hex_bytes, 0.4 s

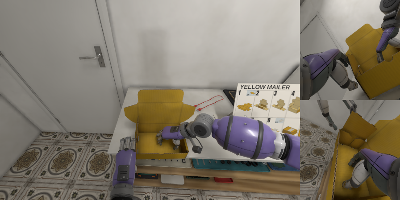R 86 536 272, -1 100 -2, -92 0 40, 56, tips 15 11 125, 21 81 126, 4 84 125, -12 83 122. L -71 456 210, -4 66 75, 3 75 -66, 62, tips 15 -8 124, 21 -85 125, 4 -85 125, -12 -86 122. Base. Camera 1314, 0 66 75, 100 0 0

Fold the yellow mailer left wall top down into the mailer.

8008008008008008009557FB83E7FA7FB7F38018007D47F38008008009148358756AD9DE9C05AB800800800800800800800800800800800800800800800
